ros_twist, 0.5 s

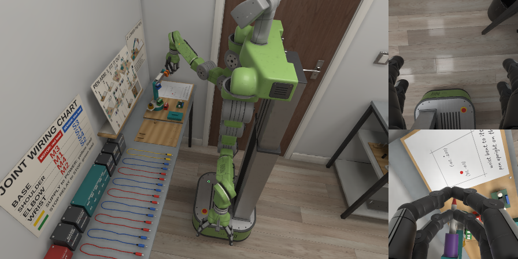R 512 -521 200, 13 -5 -99, -91 38 -14, 0, tips 18 -7 146, 18 3 147, -18 5 147, -18 -6 147. L 88 490 22, 3 34 -94, 100 -9 0, 126, tips 18 74 147, 18 -74 147, -18 -74 147, -18 74 147. Base. Camera 157 902 1082, 8 -70 -71, -99 -16 4

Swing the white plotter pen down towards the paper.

right_twist: {linear: {x: 0.000, y: 0.001, z: -0.006}, angular: {x: 0.00, y: 0.00, z: 0.00}}
right_gripper: {position: 0.000}
right_thumb: {thumb_x: 0.000, thumb_y: 0.008, thumb_z: -0.007}
right_index: {index_x: 0.000, index_y: -0.012, index_z: -0.012}
right_middle: {middle_x: 0.000, middle_y: -0.014, middle_z: -0.013}
right_ring: {ring_x: 0.000, ring_y: 0.012, ring_z: -0.013}
left_twist: {linear: {x: 0.000, y: 0.000, z: 0.000}, angular: {x: 0.00, y: 0.00, z: 0.00}}
left_gripper: {position: 0.126}
left_thumb: {thumb_x: 0.000, thumb_y: 0.000, thumb_z: 0.000}
left_index: {index_x: 0.000, index_y: 0.000, index_z: 0.000}
left_middle: {middle_x: 0.000, middle_y: 0.000, middle_z: 0.000}
left_ring: {ring_x: 0.000, ring_y: 0.000, ring_z: 0.000}
cmd_vel: {linear: {x: 0.000, y: 0.000}, angular: {z: 0.000}}
